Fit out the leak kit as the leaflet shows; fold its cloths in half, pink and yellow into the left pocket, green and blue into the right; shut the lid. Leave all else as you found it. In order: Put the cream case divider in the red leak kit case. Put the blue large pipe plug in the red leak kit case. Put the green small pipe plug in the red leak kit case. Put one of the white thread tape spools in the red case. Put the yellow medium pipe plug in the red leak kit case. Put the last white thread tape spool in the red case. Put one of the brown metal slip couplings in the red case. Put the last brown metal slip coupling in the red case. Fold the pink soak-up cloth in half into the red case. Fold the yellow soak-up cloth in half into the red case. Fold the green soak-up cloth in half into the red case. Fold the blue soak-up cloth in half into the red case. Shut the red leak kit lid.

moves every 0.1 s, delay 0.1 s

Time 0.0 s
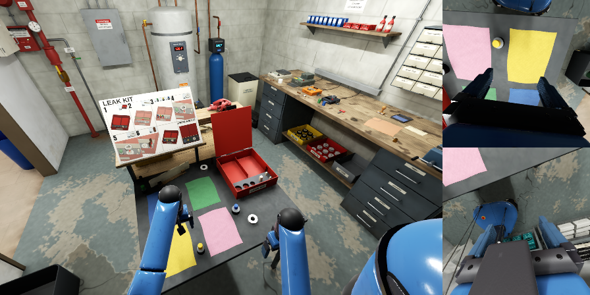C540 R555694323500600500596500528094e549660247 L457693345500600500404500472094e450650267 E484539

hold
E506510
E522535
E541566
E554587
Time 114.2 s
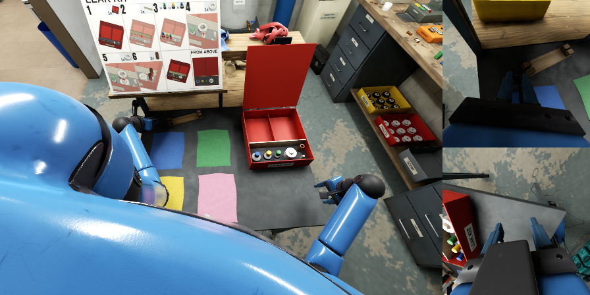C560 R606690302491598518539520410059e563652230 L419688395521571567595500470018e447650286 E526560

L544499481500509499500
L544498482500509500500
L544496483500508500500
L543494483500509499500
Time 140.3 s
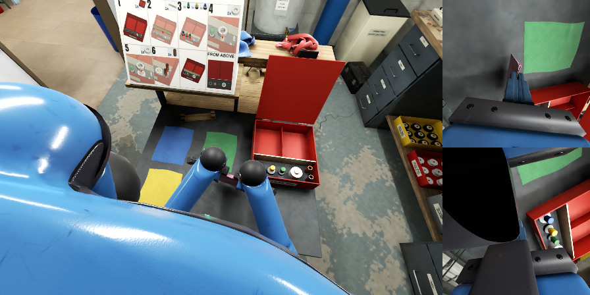C560 R524678310502597523539478589003e551653229 L498678321504597522538478590003e446651253 E526560

hold
hold
hold
hold
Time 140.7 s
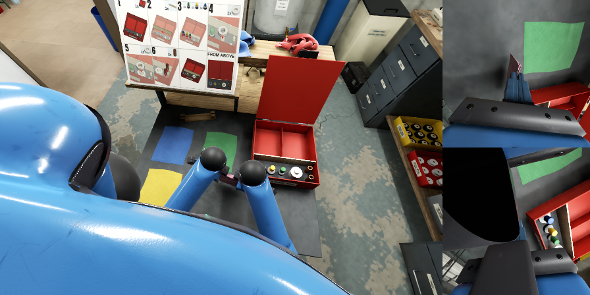C560 R525678310502597523539478589003e551653229 L498678321504597522538478590003e446651253 E526560

hold
hold
hold
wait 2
R506493500502504500500 L507493503503504500500
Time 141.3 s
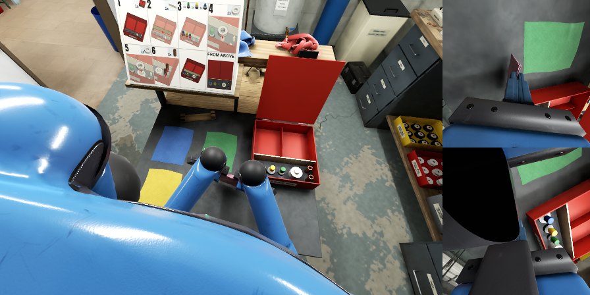C560 R524678310502597523539478589003e551653229 L498678321504597522538478590003e446651253 E526560

R511485500504507500500 L515486507505508499500
R513482500504510500500 L520483511506510498500
R514482501504512500500 L523483513507512499500
R516484504504514501500 L525483515506514499500
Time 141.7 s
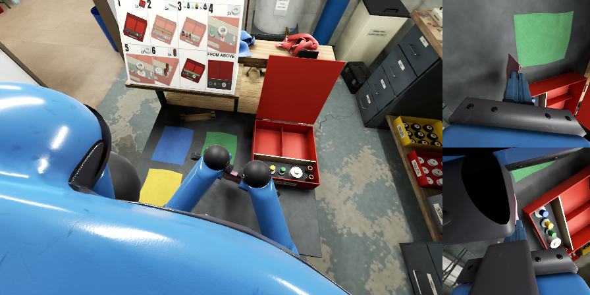C560 R528673310505596527547474584003e552653228 L503674324508596528547472584003e448652257 E526560

R517486506504516502500 L527485517505516500500
R518488507503516503500 L529487520504516501500
R519490508502516504500 L531490521503516502500
R519492511501516506500 L531492521503516502500
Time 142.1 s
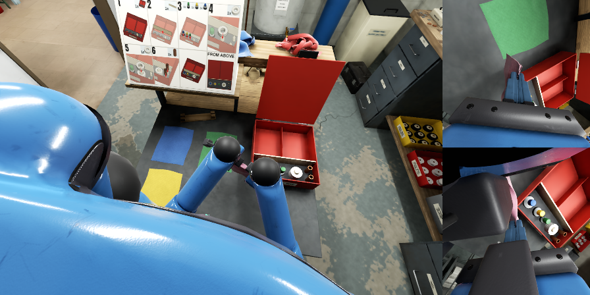C560 R536667312508595531566471570003e552653230 L515667331514593532564466569003e457653266 E526560

R517493513500516507500 L530494522503516502500
R515495514500516507500 L528495523503516501500
R513496516500516507500 L526496524503516501500
R510498516499516507500 L523497524502515501500
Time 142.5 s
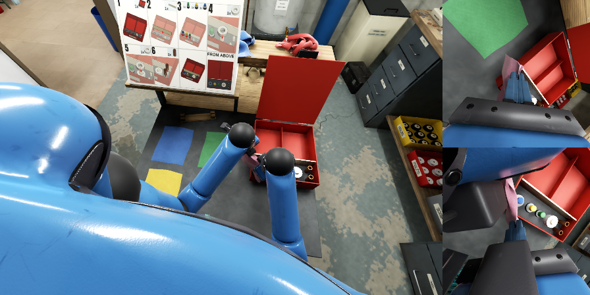C560 R543664317506595530583479551003e552652235 L529664341519593532580466549003e468652276 E526560

R508500516498516507500 L522498523501515501500
R507500516498515507500 L522499522501515502500
R507500516499515508500 L522499520501515503500
R506499516499515509500 L520498520501514503500
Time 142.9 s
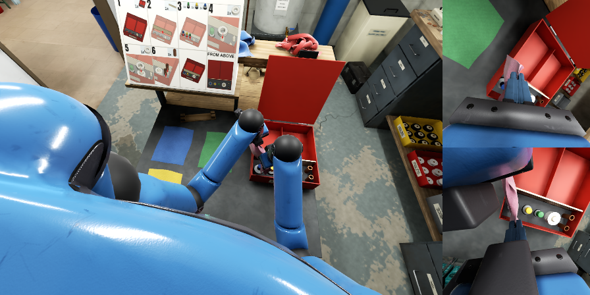C560 R547663325503596526595489529003e553650243 L539664351524593529590468529003e476649285 E526560

R505499518499514509500 L518498522501514504500
R504500522499514510500 L517498525501514504500
R503500526500514510500 L515498527500514504500
R501500530500513509500 L513500531500513503500
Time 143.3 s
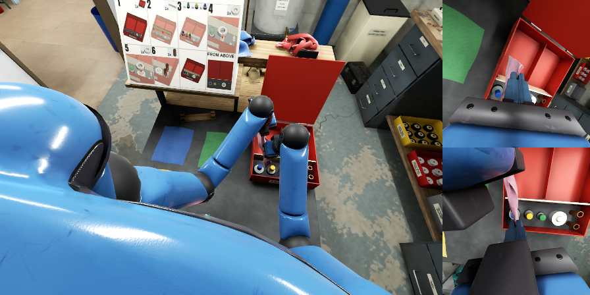C560 R549663333494597525600504508003e554648251 L547663361524594524596473508003e485645295 E526560

R500501533500511508500 L511501533500511503500
R500502531499508506500 L509501530500509502500
R500502527499506505500 L507501527500507501500
R500502524499505504500 L505501523500505501500
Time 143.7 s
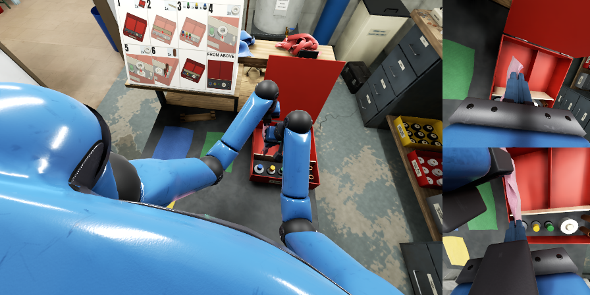C561 R550664347487596525598516491003e556643261 L553664375524595519597478491003e491637307 E526560

R501502521499504503500 L504501520500504501500
R501501512500502502500 L502500512
hold
hold
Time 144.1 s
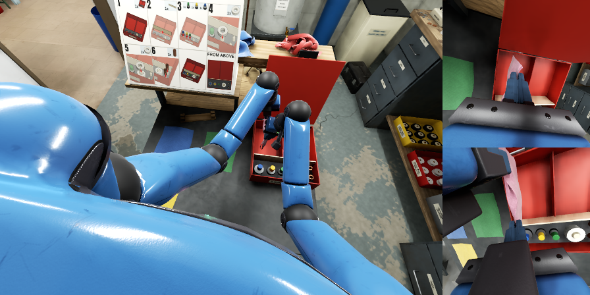C561 R550665356484596524597521485003e557639267 L554664383523596517597479485003e494632313 E526560

hold
L500500499
hold
L501501500
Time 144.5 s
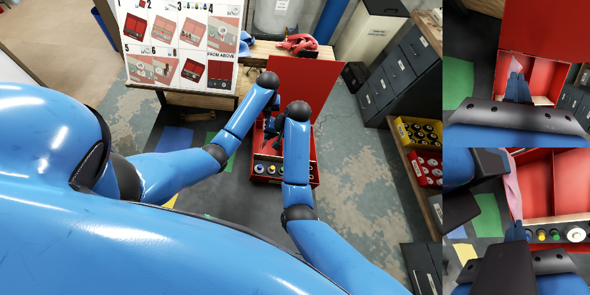C560 R550665356483595525597521485003e557640268 L554664383523596517597479485003e494632313 E526560

hold
hold
hold
hold
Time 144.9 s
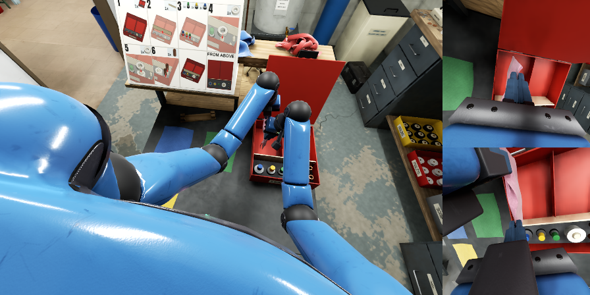C561 R550665356483595525597521485003e557640267 L555665383523596517597479485003e494632313 E526560

R496507501 L496506500
R492514501 L491514501
R491518501 L490518501501500500500
R492519501 L491518501
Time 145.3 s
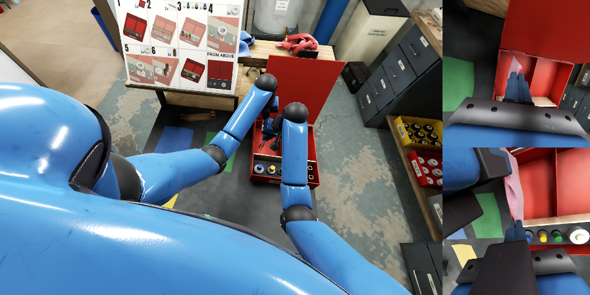C560 R548668356483595525597521485003e556640267 L553668383523596517597479485003e493633312 E526560

R493520500 L492520501501500500500
R494520500 L493520500
R495519500 L495520500501500500500
R496518500 L497518501
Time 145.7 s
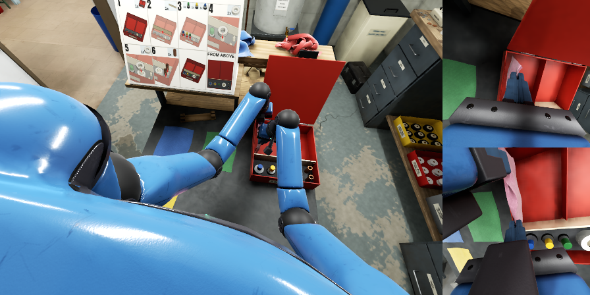C560 R545677357484595525597521485003e555641265 L549676384523595518597479485003e490636310 E526560

R499515499 L500515500
R503513498 L503513499501500500500
R509509498 L509509498
R513506498501500500500 L513507497501500499500
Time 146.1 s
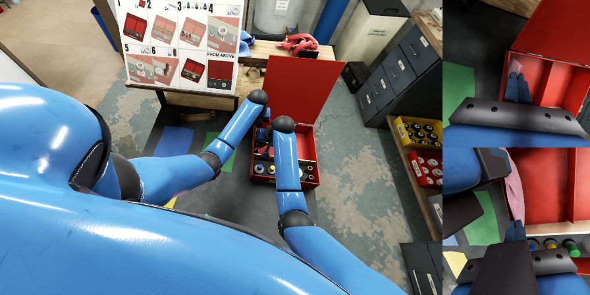C561 R545684356484595525597521485003e555642263 L549683384523595519597479485003e489637308 E526560

R515506498 L515506498502500499500
R514507498 L515507498
R514509498501501501500 L515507498501500500500
R514509498 L514508498501500500500
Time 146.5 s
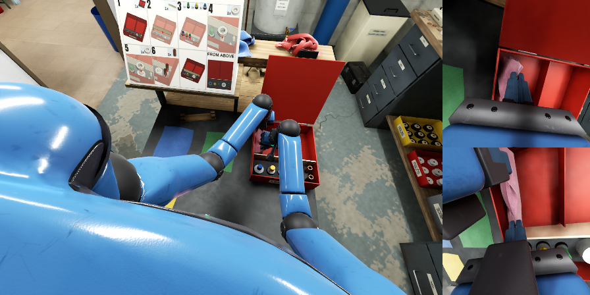C560 R551687356483595526597521485003e557643262 L555687383524595521597479485003e491636308 E526560

R514509498 L514510497
R514510498501500501500 L514512497501500500500
R514511498 L514512497
R514511498500500500500 L513511497
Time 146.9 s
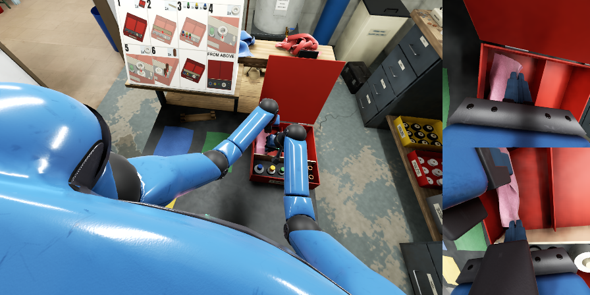C560 R557692355482595527596523485003e559644260 L562692382524595522597479485003e495634309 E526560

R512512498 L512512498
R511512497 L511512498
R510512497 L509511498
R509512498 L509511498
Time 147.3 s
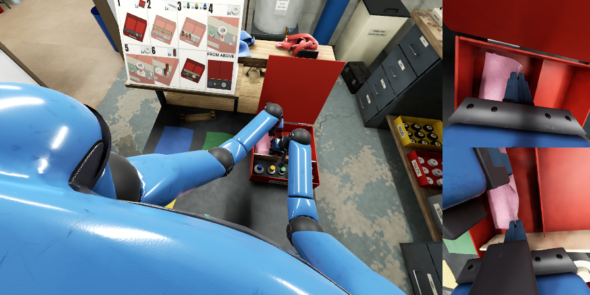C560 R562697354482595527596523485003e561644259 L567697381524595522597479485003e499631310 E526560

R508511498 L508510498
R507509498 L506509498
R504505499 L504505499
hold
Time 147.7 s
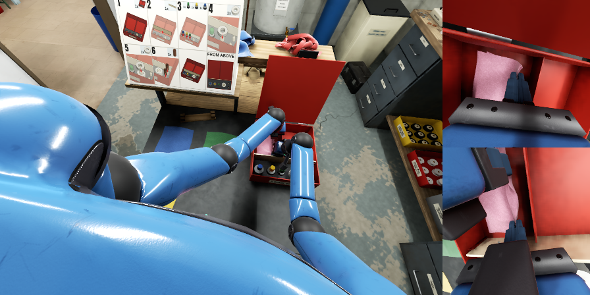C560 R566702353482595527596523485003e562644259 L571702380524594523597479485003e502628311 E526560

hold
hold
hold
hold
